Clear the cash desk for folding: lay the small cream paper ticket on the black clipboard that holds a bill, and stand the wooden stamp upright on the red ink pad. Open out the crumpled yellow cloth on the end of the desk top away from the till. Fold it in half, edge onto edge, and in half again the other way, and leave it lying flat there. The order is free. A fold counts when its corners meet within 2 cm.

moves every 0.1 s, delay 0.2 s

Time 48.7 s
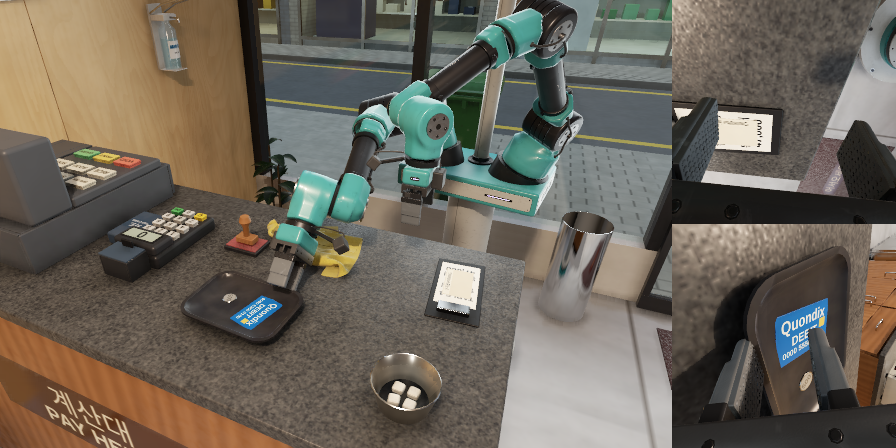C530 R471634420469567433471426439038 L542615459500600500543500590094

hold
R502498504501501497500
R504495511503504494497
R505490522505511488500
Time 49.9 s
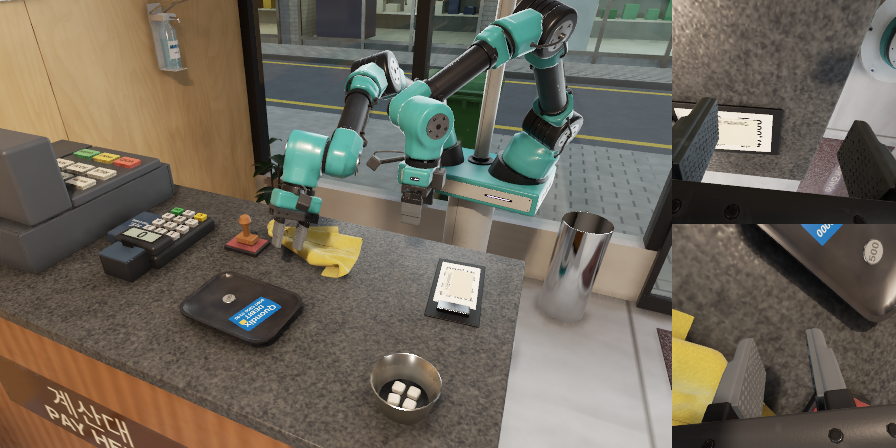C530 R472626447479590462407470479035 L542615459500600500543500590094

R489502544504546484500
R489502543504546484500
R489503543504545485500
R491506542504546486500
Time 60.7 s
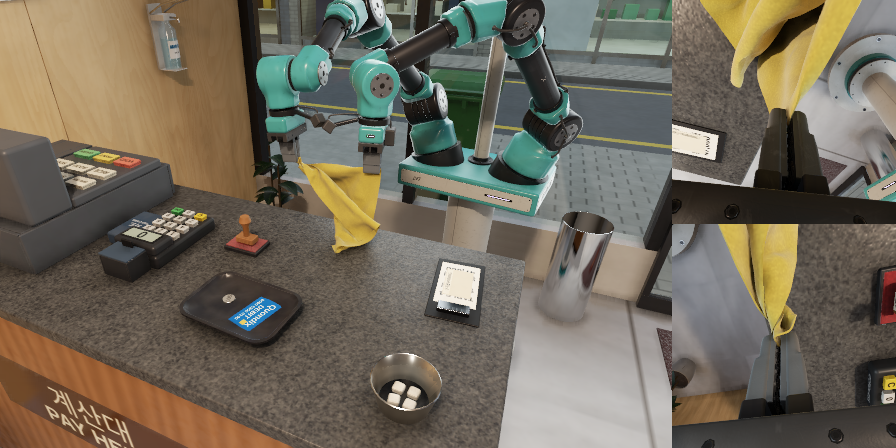C530 R472602503510599495456499410002 L519603486499600497522503598002

R538480513502500503500 L548480502501507500500
R540482513502500503500 L548482503501506499500
R538484513 L546483503501505499500
R536485513501500502500 L543484503501505500500
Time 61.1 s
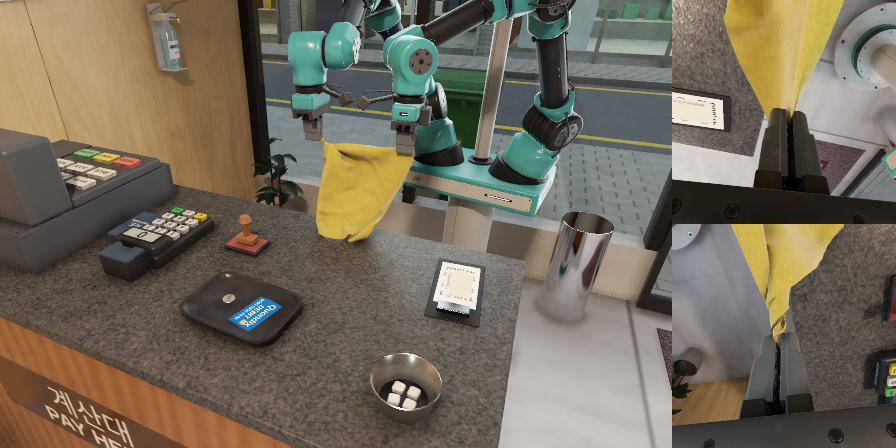C530 R486591509504600498457500410002 L538591487499600499535502594002

R526489509 L532489503501504500500
R517492505501500501500 L521493502500503499500
R507497502 L509497500
hold
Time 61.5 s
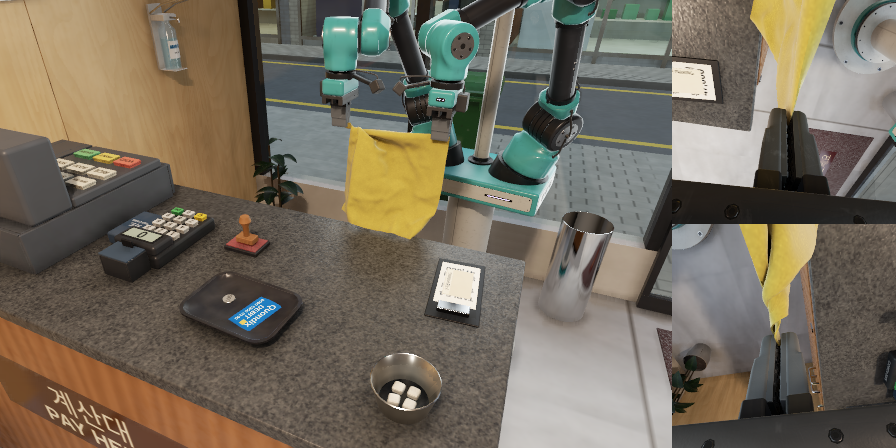C530 R503583515500600499456499410002 L559584488499600500543501590002

L500500500
hold
R500500500
hold
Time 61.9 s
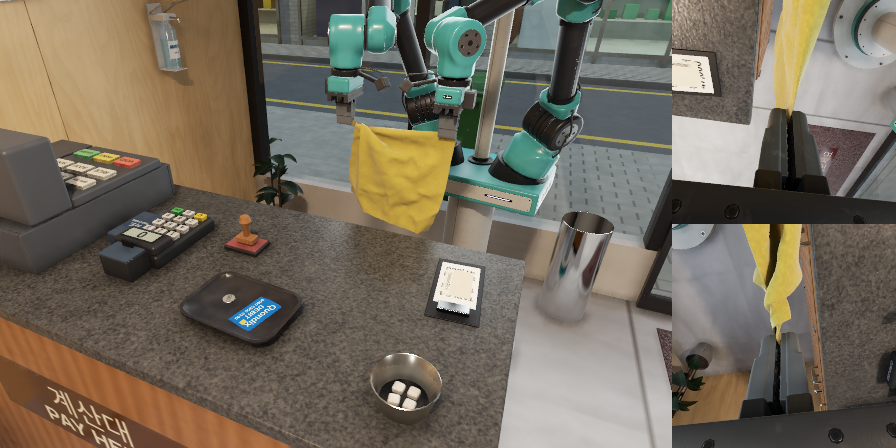C530 R505582515500600500456500410002 L561583488500600500544500590002

hold
hold
hold
hold
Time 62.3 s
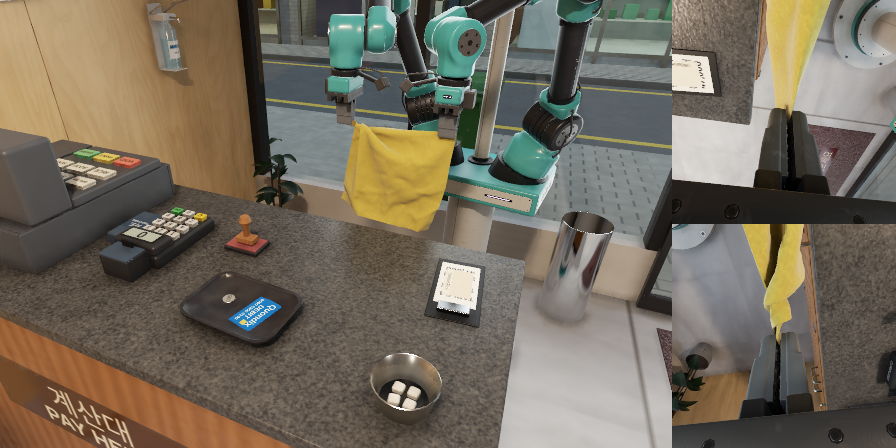C530 R505583515500600500456500410002 L561583488500600500544500590002

hold
hold
hold
hold
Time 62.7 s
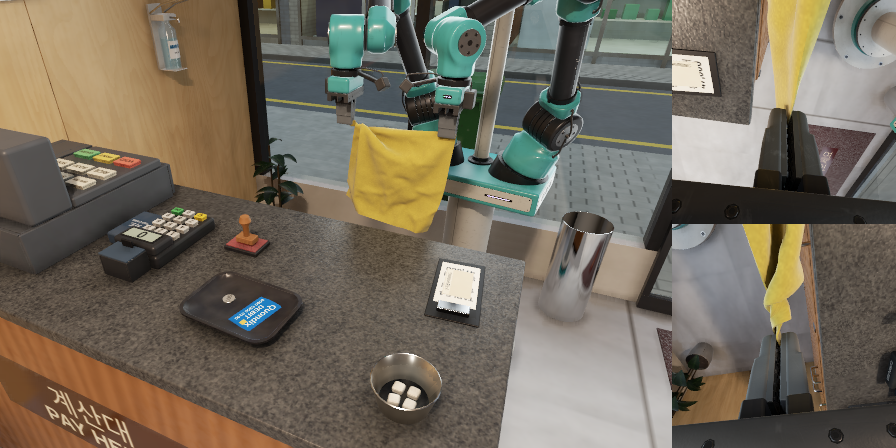C530 R505583515500600500456500410002 L561583488500600500544500590002

hold
hold
hold
hold
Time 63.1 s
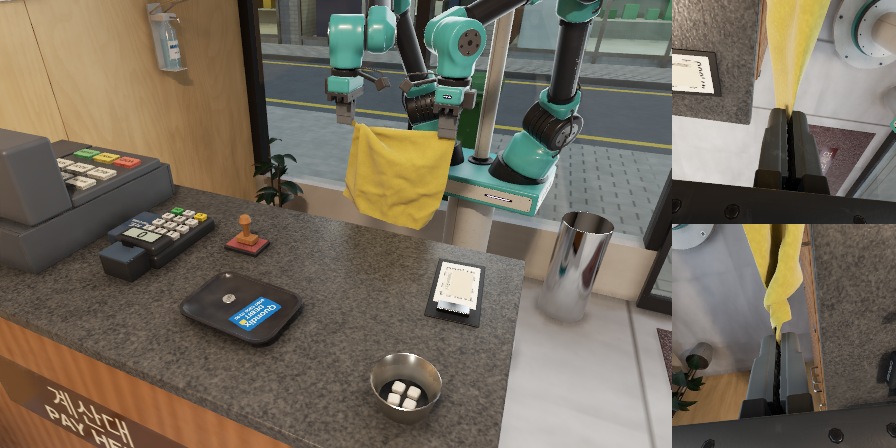C530 R505583515500600500456500410002 L561583488500600500544500590002

hold
hold
hold
hold
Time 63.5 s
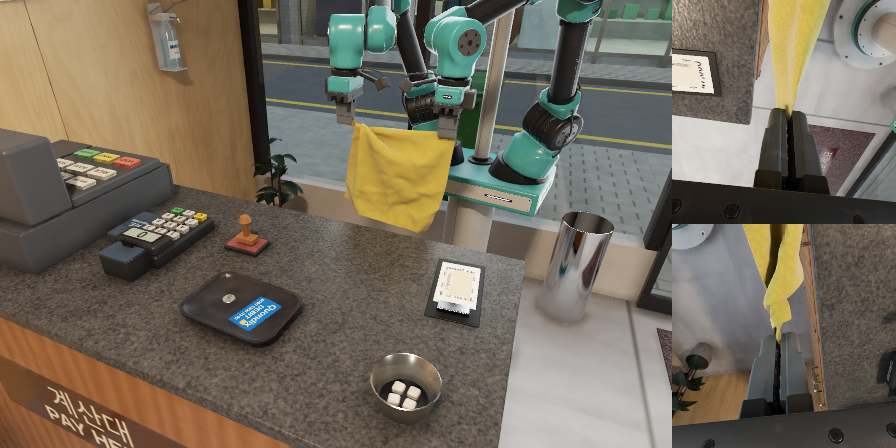C530 R505583515500600500456500410002 L561583488500600500544500590002

hold
hold
hold
hold
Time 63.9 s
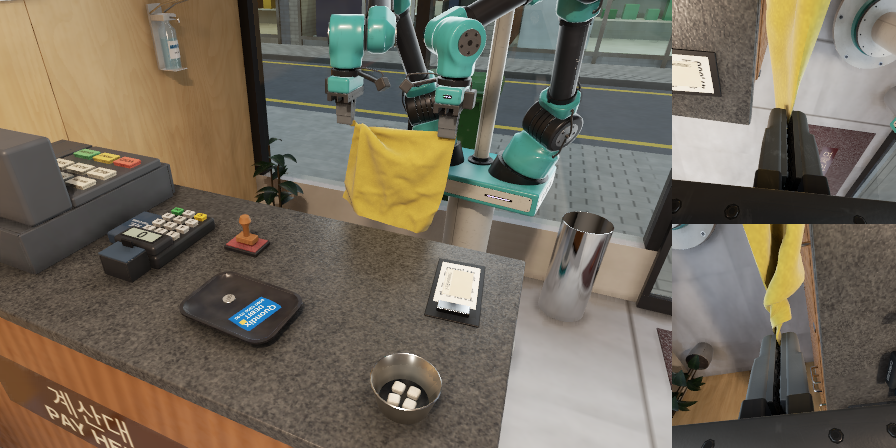C530 R505583515500600500456500410002 L561583488500600500544500590002

hold
hold
hold
hold
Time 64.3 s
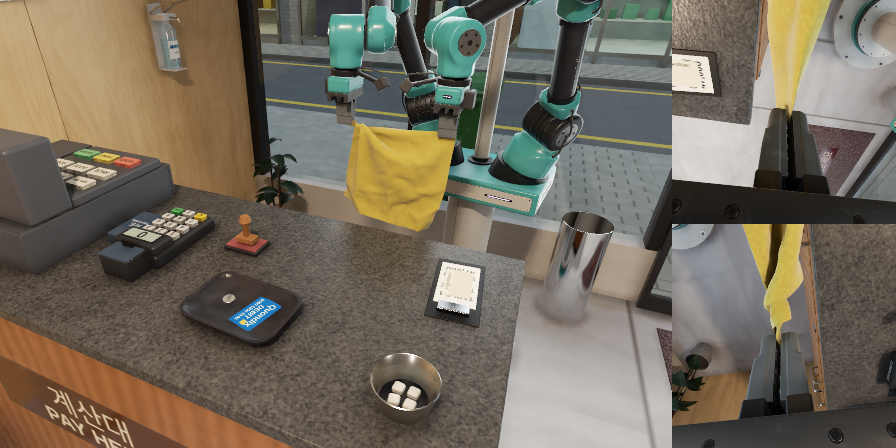C530 R505583515500600500456500410002 L561583488500600500544500590002

hold
hold
hold
hold
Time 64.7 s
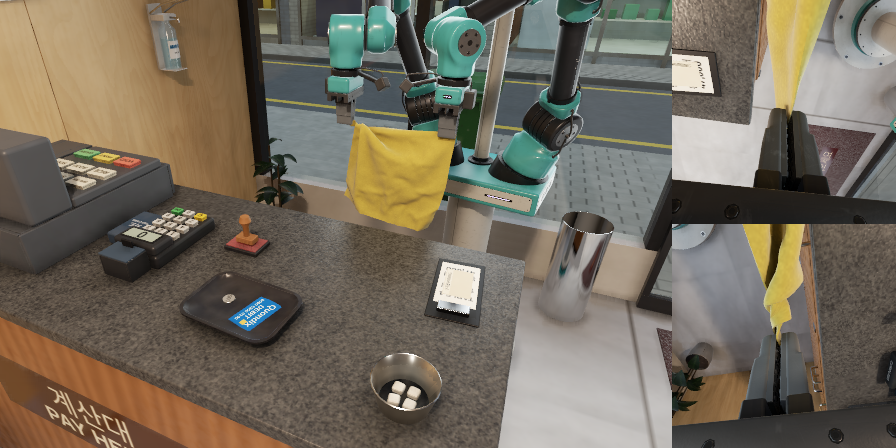C530 R505583515500600500456500410002 L561583488500600500544500590002

hold
hold
hold
hold
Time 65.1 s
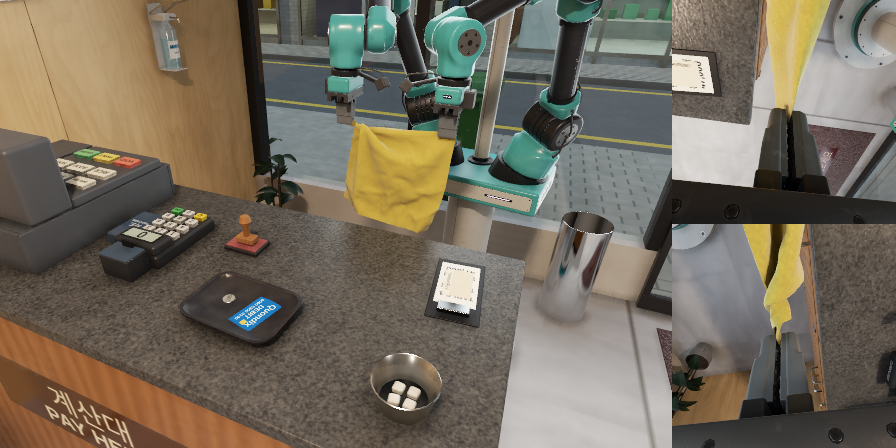C530 R505583515500600500456500410002 L561583488500600500544500590002

R501500501500510500500
R503499502500522500500
R506499504500535500500
R508499504500544500500
R509499503500548500500
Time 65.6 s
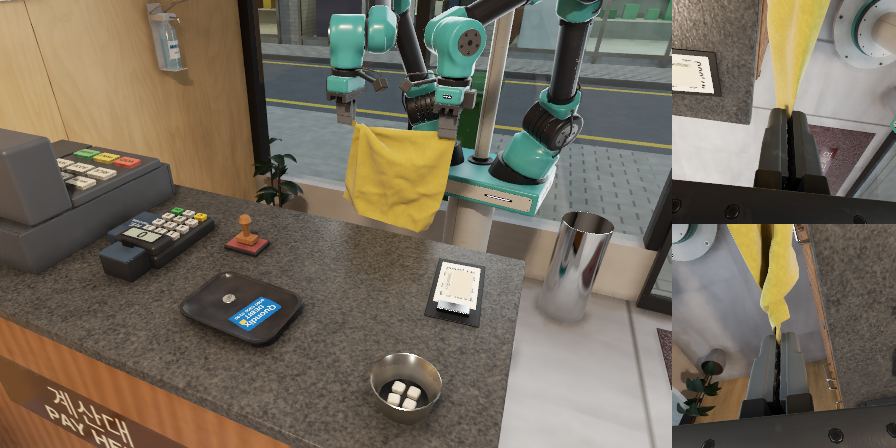C530 R506582516500600500443500418002 L561583488500600500544500590002

R509500502500549500500
R509500501500550500500
R509500500500549500500
R509500498499548500500
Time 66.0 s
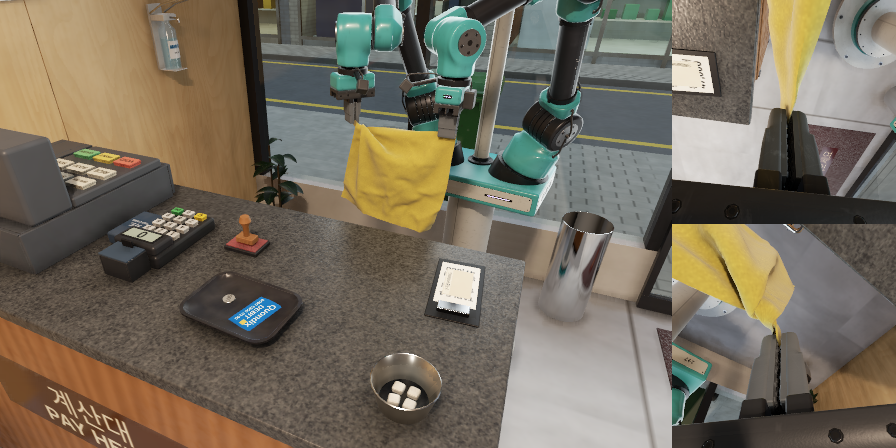C530 R509582517500600500403500474002 L561583488500600500544500590002

R508500497499548500500
R507500496500549499500
R506500495500549499500
R505500494500549500500
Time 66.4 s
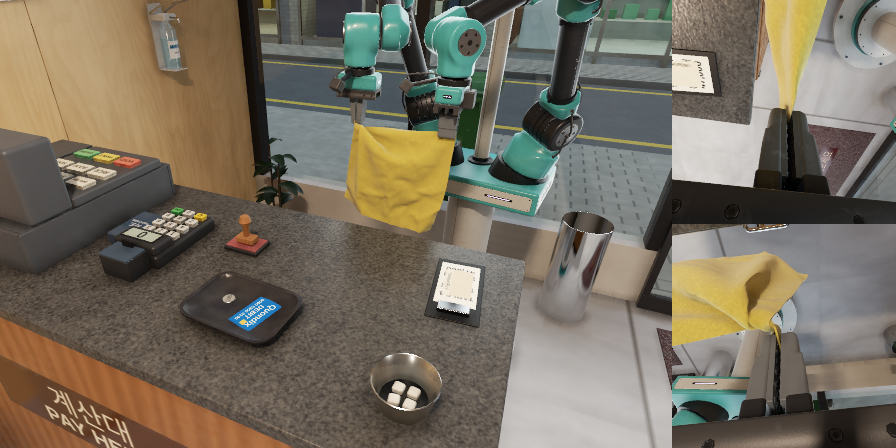C530 R513582516499600500411500546002 L561583488500600500544500590002

R503500494500549500500
R502501493500549500500
R501500493500549500500
R500500493500549500500
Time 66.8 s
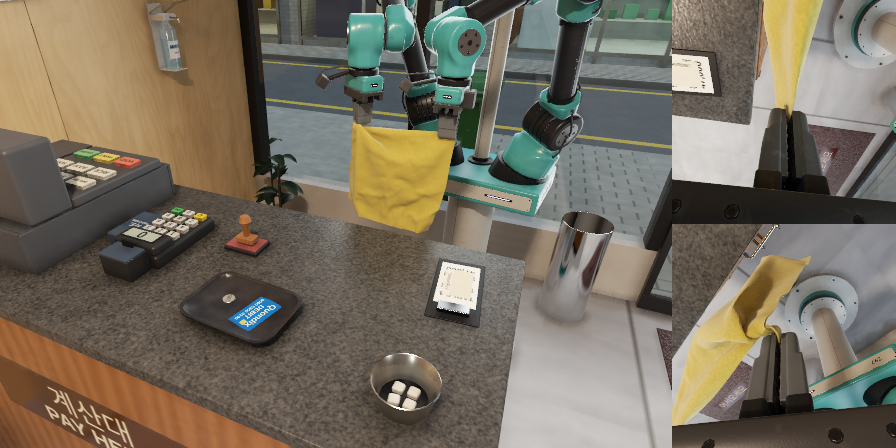C530 R515582514500600500464500593002 L561583488500600500544500590002

R498500493500549500500
R497500493500548500500
R495500493499549500500
R494500495500549501500
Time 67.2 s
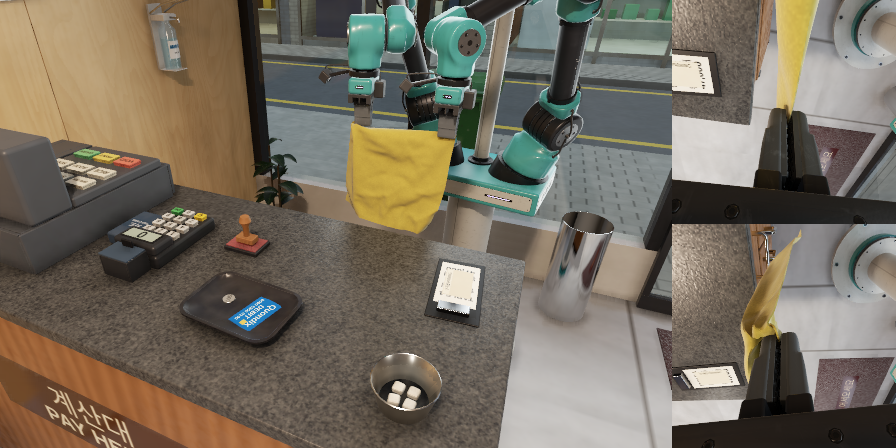C530 R515582511500600500537500593002 L561583488500600500544500590002

R494500496500548500500
R495500497500538500500
R495500498500528500500
R497500499500516501500
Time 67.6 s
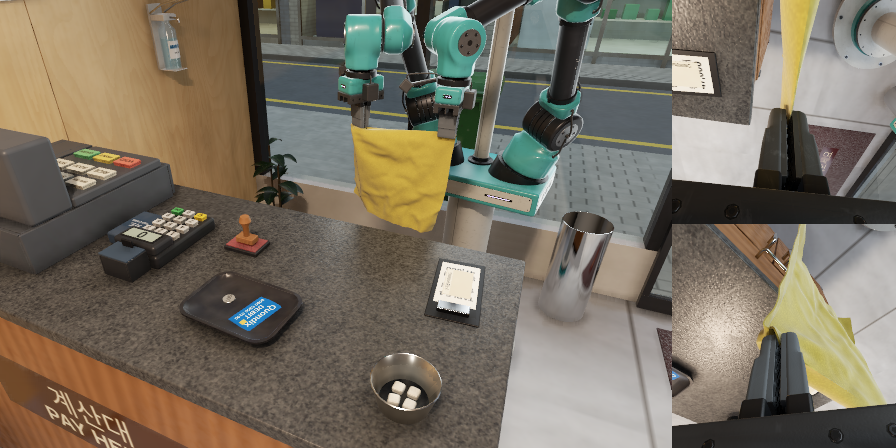C530 R513582508500600500589500545002 L561583488500600500544500590002

hold
hold
hold
hold
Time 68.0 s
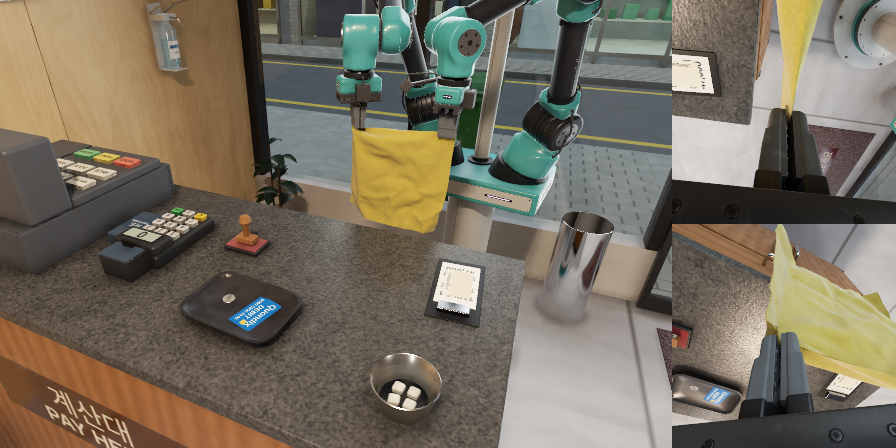C530 R512582508500600500598500519002 L561583488500600500544500590002

hold
hold
hold
hold
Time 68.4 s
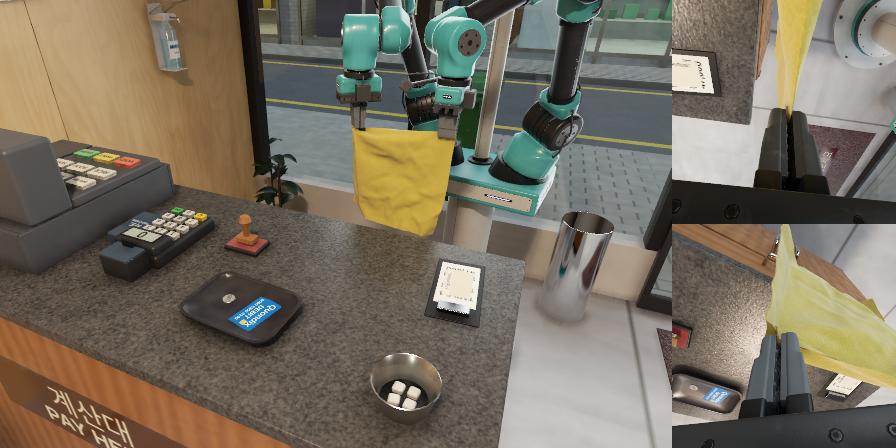C530 R512582508500600499598500519002 L561583488500600500544500590002

hold
hold
hold
hold
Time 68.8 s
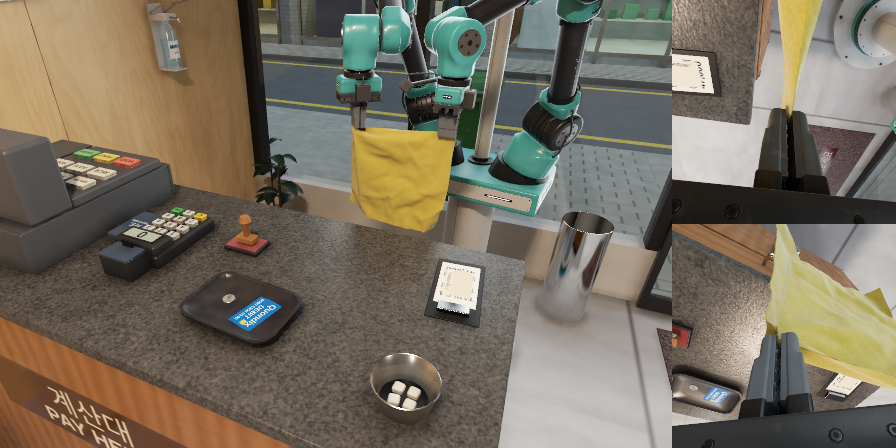C530 R512582508500600499598500520002 L561583488500600500544500590002

hold
hold
hold
hold
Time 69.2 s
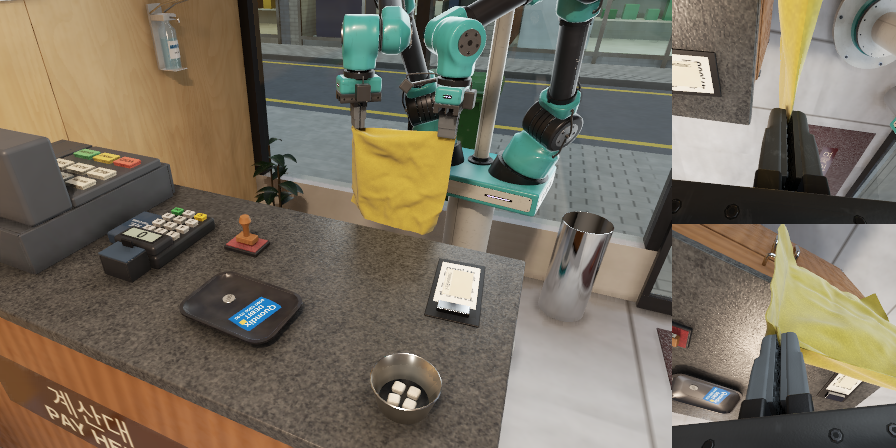C530 R512582508500600499598500520002 L561583488500600500544500590002

hold
hold
hold
hold
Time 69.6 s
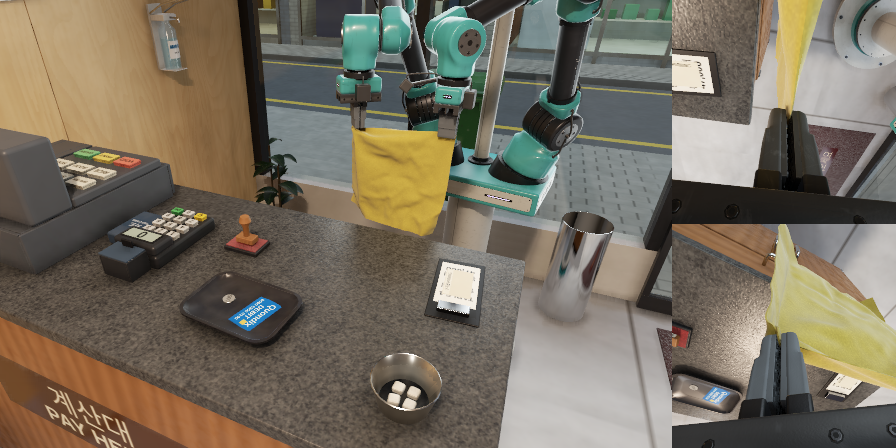C530 R512582508500600499598500520002 L561583488500600500544500590002

hold
hold
hold
hold
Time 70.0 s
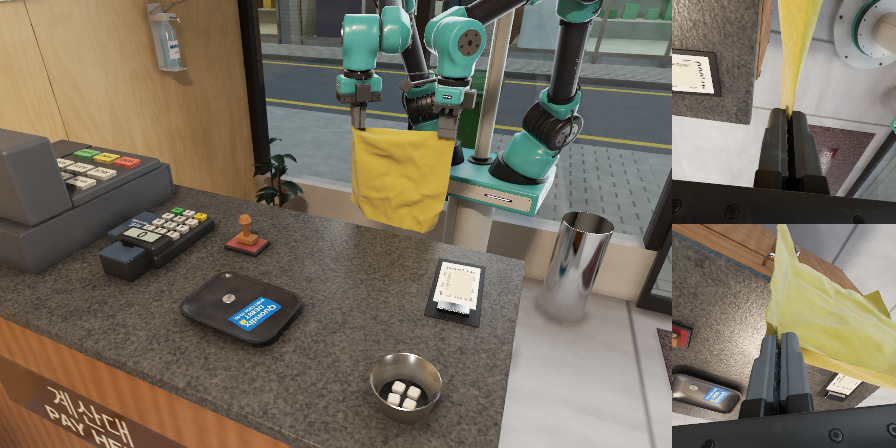C530 R512582508500600499598500520002 L561583488500600500544500590002

hold
hold
hold
hold
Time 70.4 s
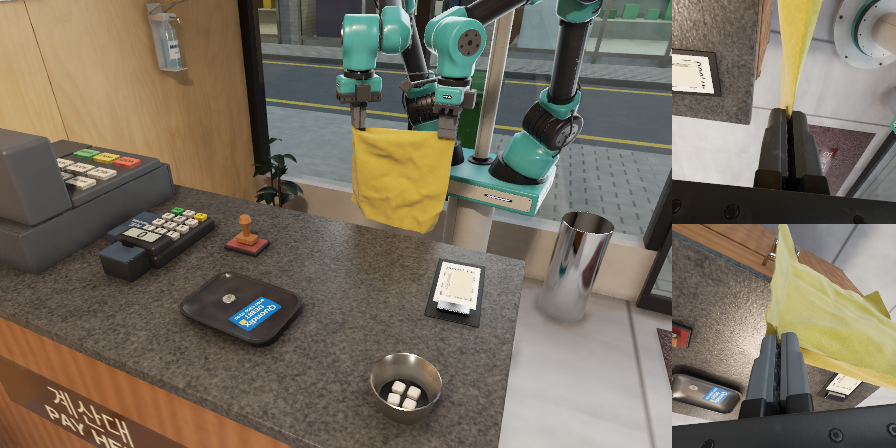C530 R512582508500600499598500520002 L561583488500600500544500590002

hold
hold
hold
R501500501500489500500
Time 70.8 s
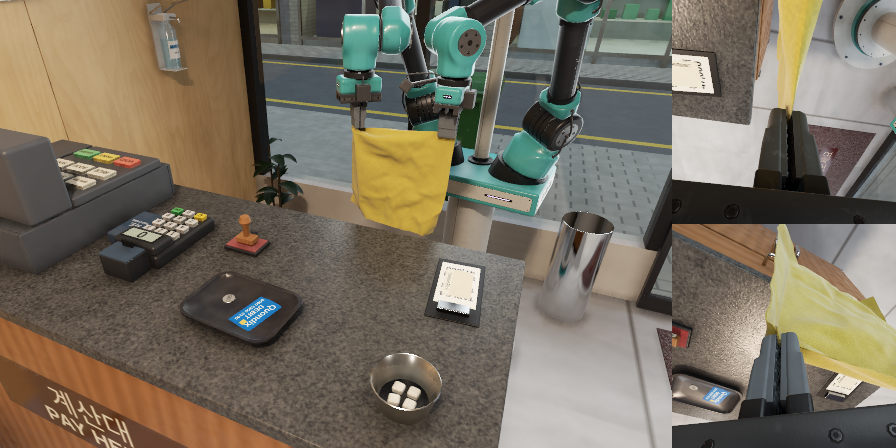C530 R512582508500600499598500520002 L561583488500600500544500590002

R503500502501476500500
R505500503501464500500
R506501504500456500500
R506500505500451500500
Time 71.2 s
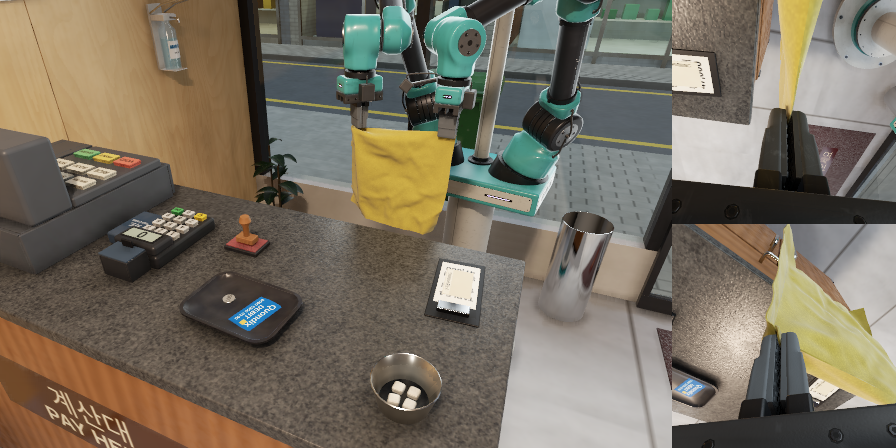C530 R513582508500600500590500543002 L561583488500600500544500590002

R505500506500450500500
R503500507500450500500
R502500508501449500500
R501500508501450500500
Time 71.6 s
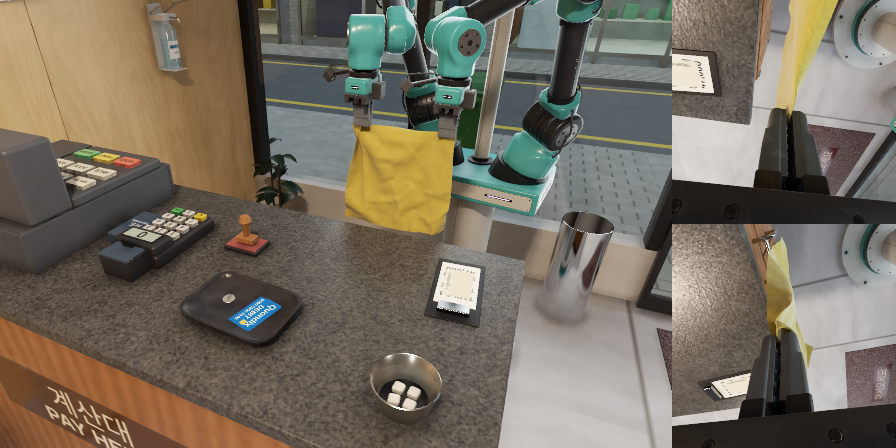C530 R515582510500600500547500588002 L561583488500600500544500590002

R499500508500451499500
R498499506500460499500
R498499504500471500500
R499500503500484500500
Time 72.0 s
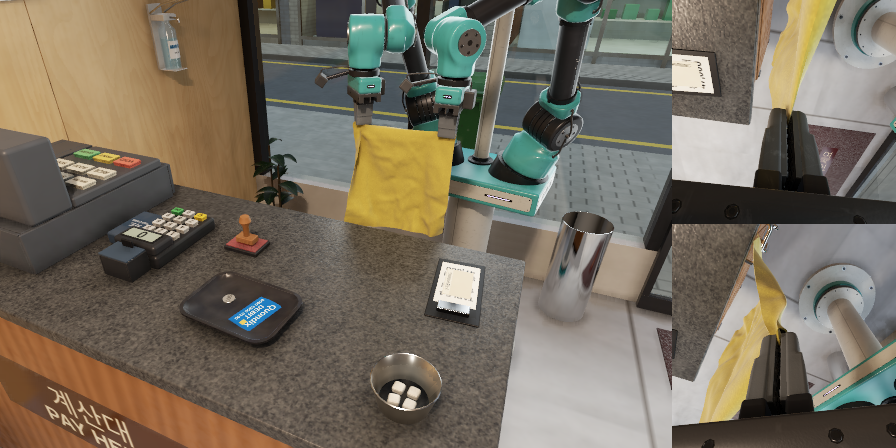C530 R515582514500600500467500594002 L561583488500600500544500590002

hold
hold
hold
hold
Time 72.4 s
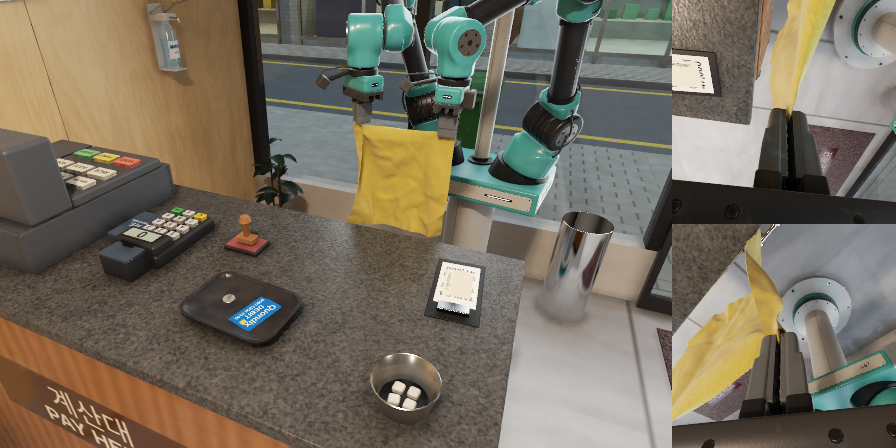C530 R515582515501600500449500586002 L561583488500600500544500590002

hold
hold
hold
hold
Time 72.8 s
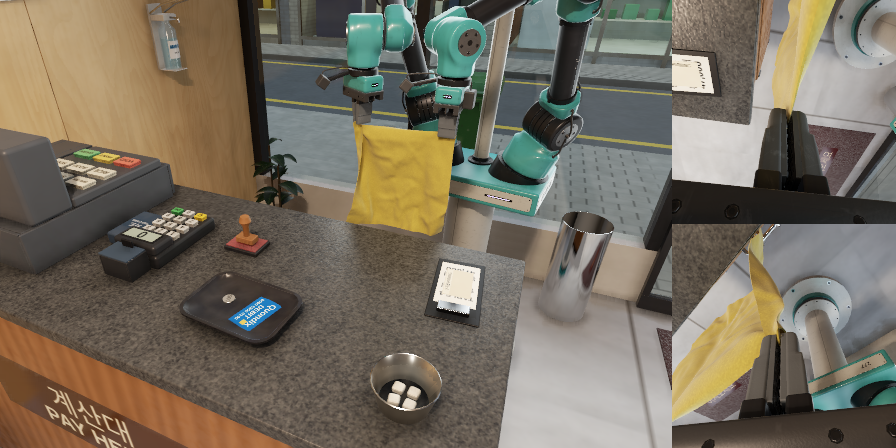C530 R515582515501600500449500586002 L561583488500600500544500590002

hold
hold
hold
hold
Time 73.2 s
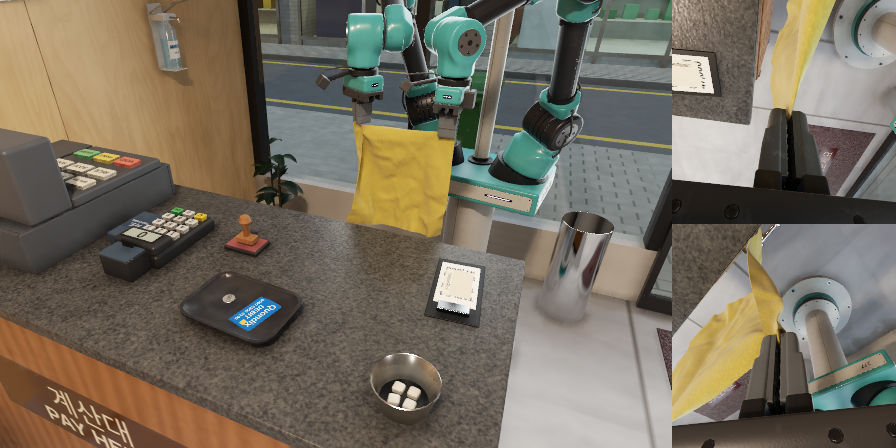C530 R515582515501600500449500586002 L561583488500600500544500590002

hold
hold
hold
hold
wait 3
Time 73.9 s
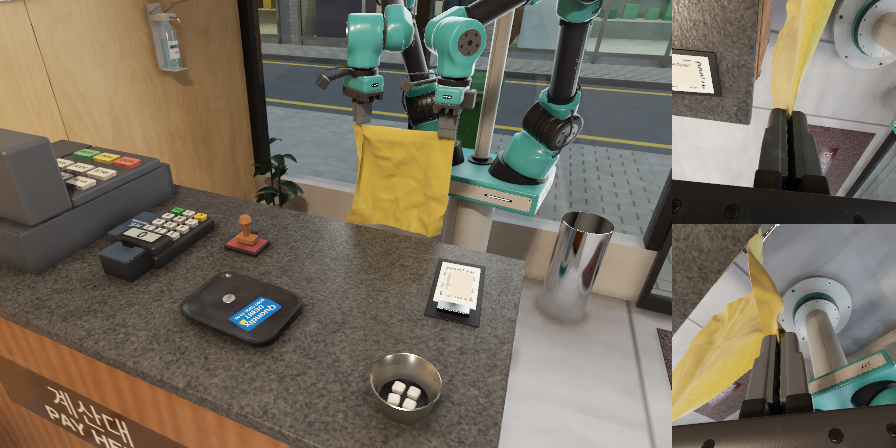C530 R515582515501600500449500586002 L561583488500600500544500590002

hold
hold
hold
R499504496500503500500 L498504496
R497510490500508500500 L496509492
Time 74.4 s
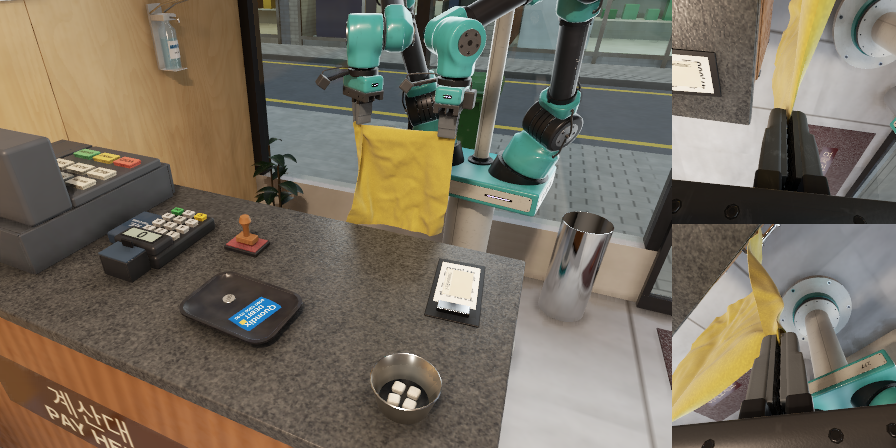C530 R515582515501600500449500586002 L561583488500600500544500590002

R494518482500515500500 L493517485
R492524475500522499500 L490523479
R490531469500527498500 L488530474
R489533467500529498500 L487531473
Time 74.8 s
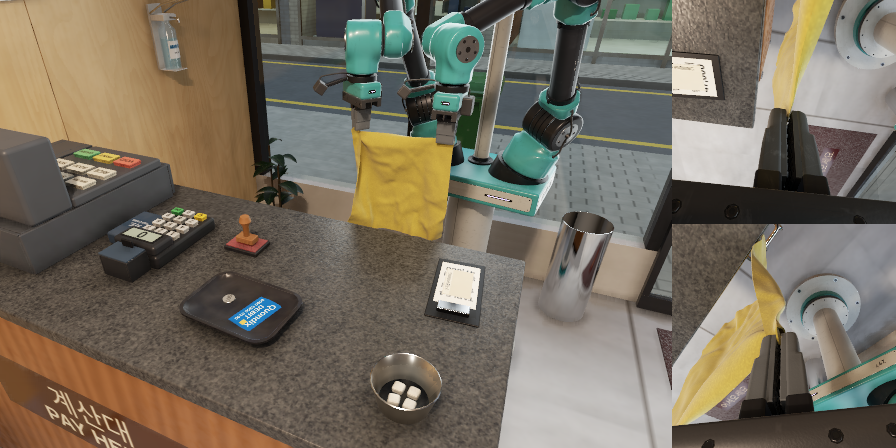C530 R514586511501600500460500592002 L559587485500600500544500590002

R489534467500529499500 L486531472
R488534466499528499500 L486532472
R488534467499524499500 L487533472
R487535469499519499500 L486534472500500500500
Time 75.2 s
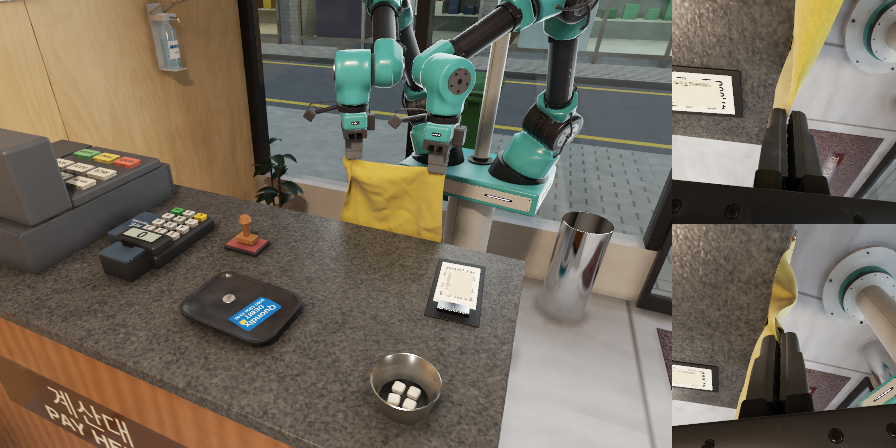C530 R509600497503600500501500600002 L553600473500600500544500590002

R487535470500514499500 L486535472
R487534470500511499500 L487535472
R486535470500509500500 L487535471
R486533472499508500500 L487532473
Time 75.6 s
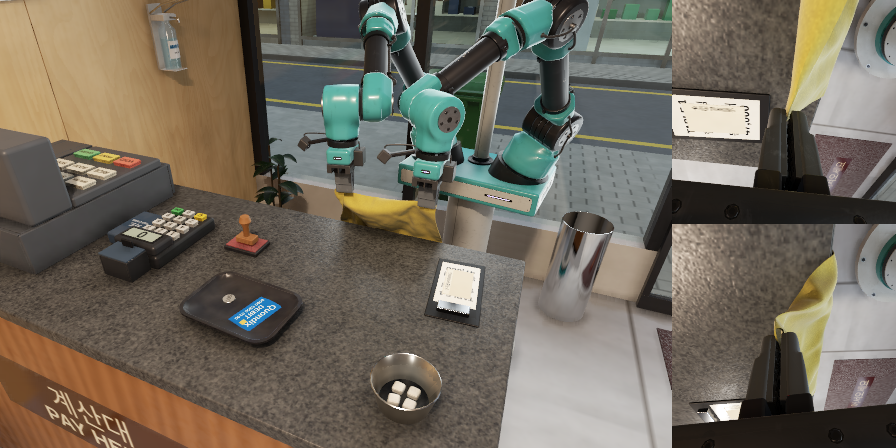C530 R503615483505600498531500595002 L547615461500600500544500590002

R488529473499506500500 L488528474
R488525475500504500500 L488525475
R489520477500502500500 L489520477
R489516478 L489516479
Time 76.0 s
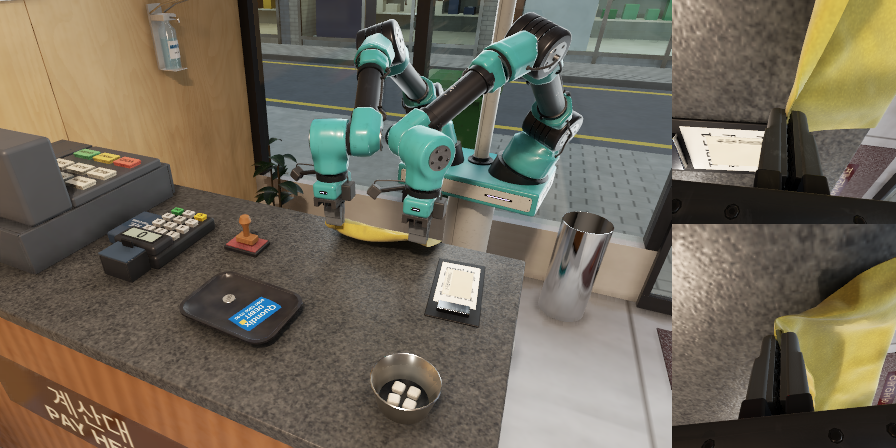C530 R497629471506600498542500591002 L541629449500600500544500590002

R491514479 L491514480
R492513482 L492513482
R494509488 L494509487
R496506493 L496505492
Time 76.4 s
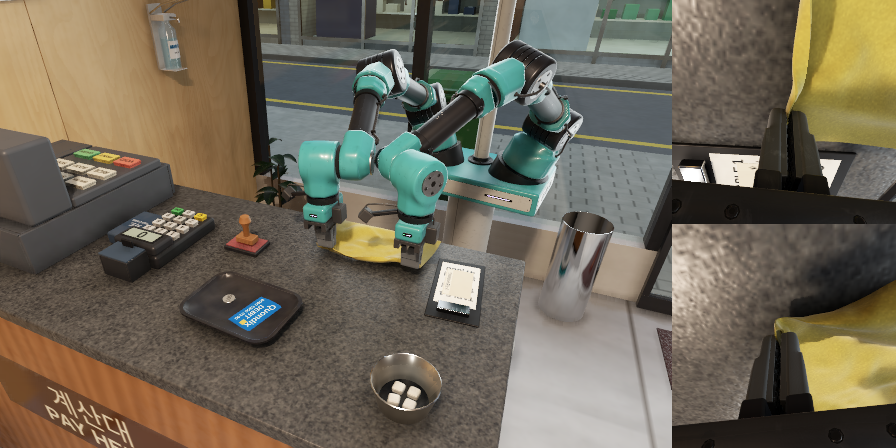C530 R493636462506600498544499590002 L537636440500600500544500590002

R498502496 L498502497
hold
R500500500
hold
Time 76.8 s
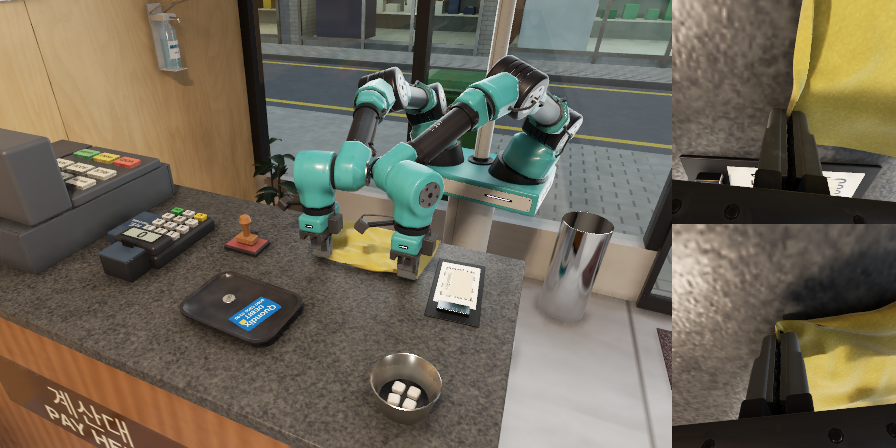C530 R491640457506600498544500590002 L535639436500600500544500590002

hold
hold
hold
hold
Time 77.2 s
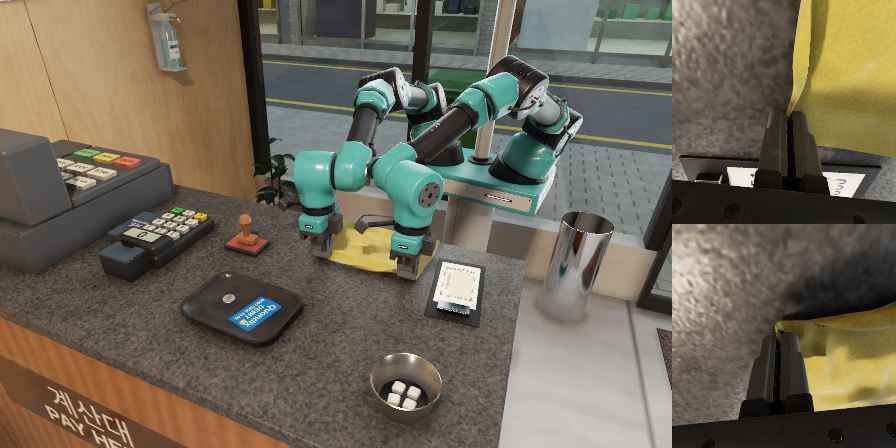C530 R491640457506600498544500590002 L535639436500600500544500590002

hold
hold
hold
hold
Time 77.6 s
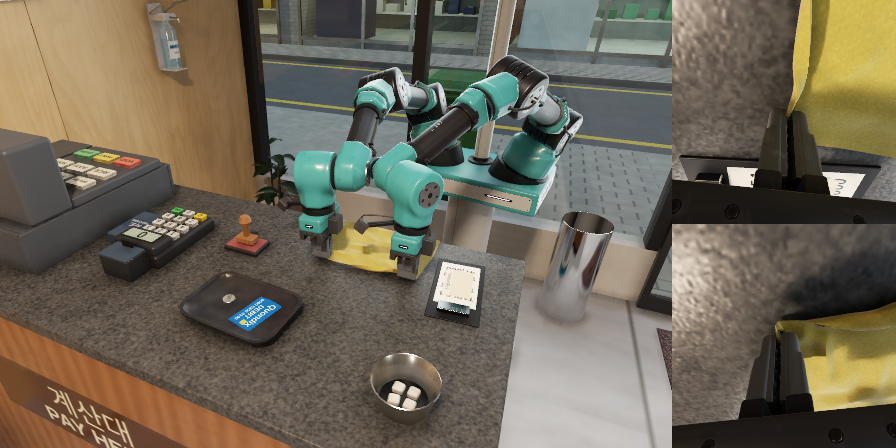C530 R491640457506600498544500590002 L535639436500600500544500590002

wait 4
R500500500500500500540
R500500500500500500540
R500500500500500500540
hold
hold
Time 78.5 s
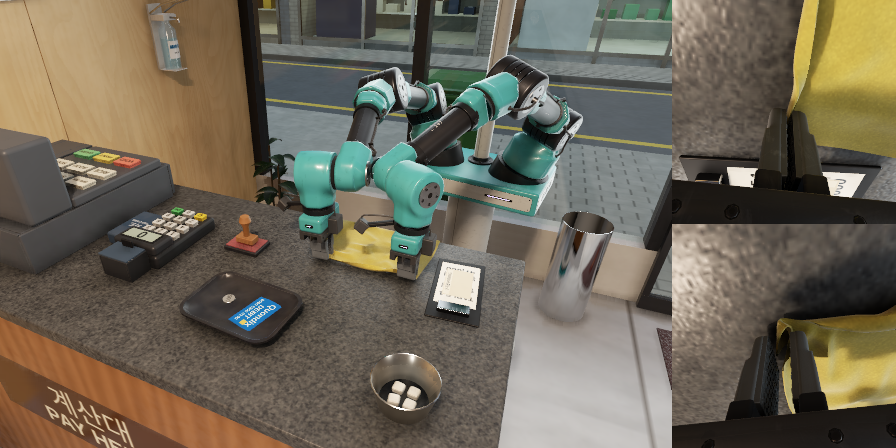C530 R491640457506600498543500590013 L535639436500600500544500590002

hold
hold
hold
R500501500
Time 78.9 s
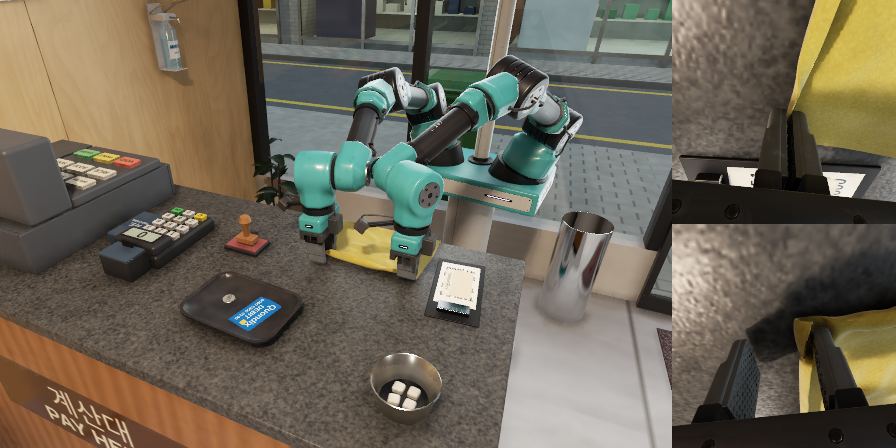C530 R491640457506600498543500590044 L535639436500600500544500590002

R499500500
R499498500
R498490501
R497480501
R496476502
R497480502
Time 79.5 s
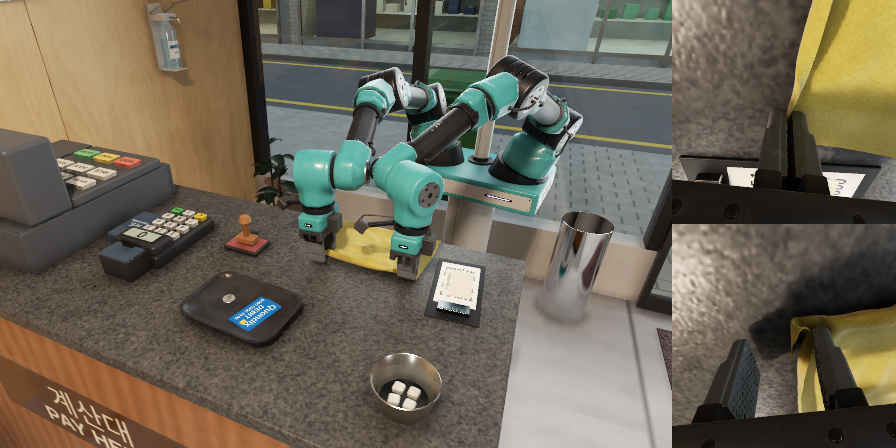C530 R491639457506600498543500590044 L535639436500600500544500590002

R498486501
hold
hold
R500500500500498500486
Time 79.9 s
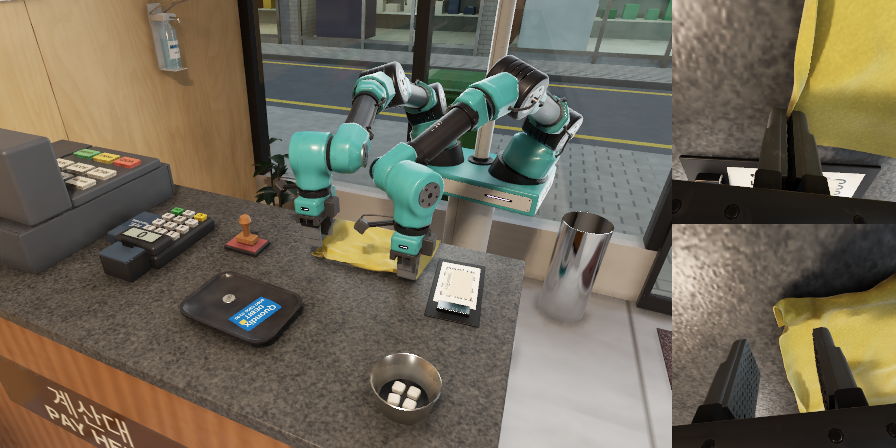C530 R489630458506600498543500590044 L535639436500600500544500590002

R500501500500488501500 L500500500501500502500
R500502500500476502500 L500500499502500504500
R500502499500464503500 L500499499503500507500
R499502499500454503500 L500499500504500508500
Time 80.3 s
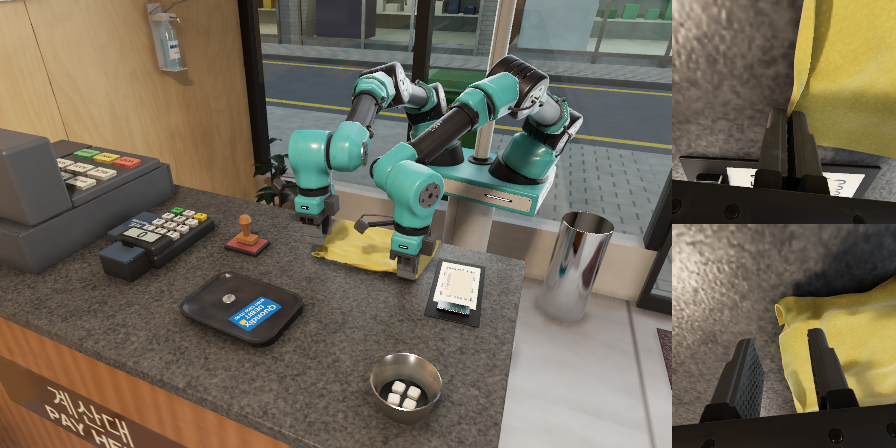C530 R489629458505600498536500593033 L535639436499600501544500590002

R500503499500449503500 L500499500503500507500
R500503499500450503500 L500500500502501505500
R500503499500449502500 L500499500501501503500
R500503499500449500500 L500499500501500501500
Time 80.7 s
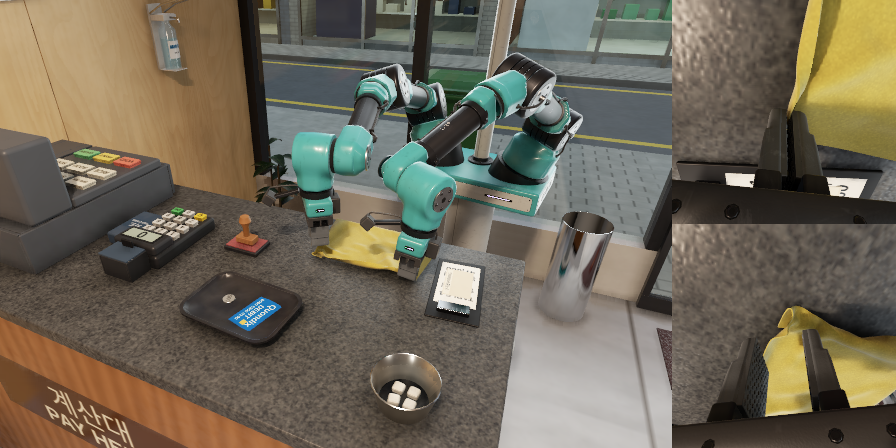C530 R489630457502600500483501599030 L535639435490599505543500590002

R500503499500449500500
R500503499500448500500
R500503499500448500500
R500503499500449500500
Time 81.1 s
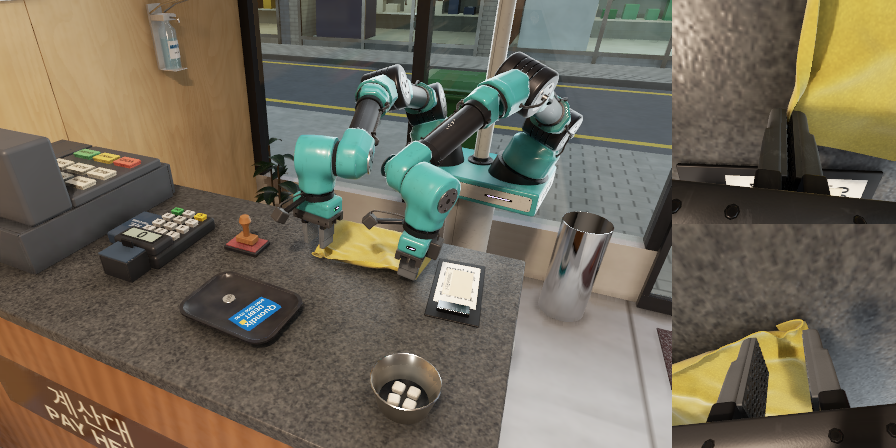C530 R489632457500600500414500550030 L535639435486599507544500590002

R501502499500449500500
R500502499500449500500
R500502499500449500500
R500503499500451500500
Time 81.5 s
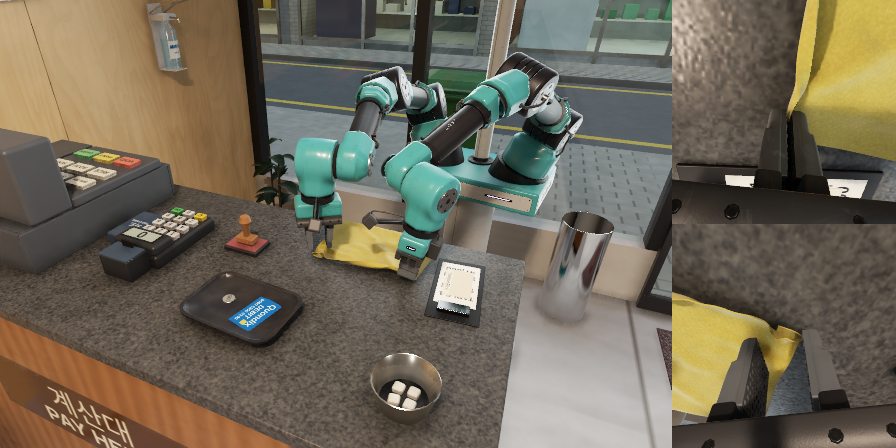C530 R489633457500600500403500475030 L535639435486599507544500590002

R500502499500458500500
R500502500500469500500
R500501500500484500500
R500500500500495500500
